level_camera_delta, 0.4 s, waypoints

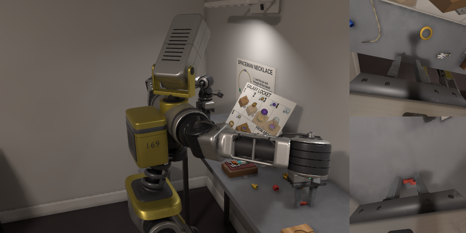R 405 618 849, 0 100 0, -100 0 -8, 36. L 131 526 1380, 0 100 0, 25 0 -97, 35. Base. Camera 636, -1 33 94, 100 4 0

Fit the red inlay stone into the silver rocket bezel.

R500499500500500500481 L500500500 B500500500
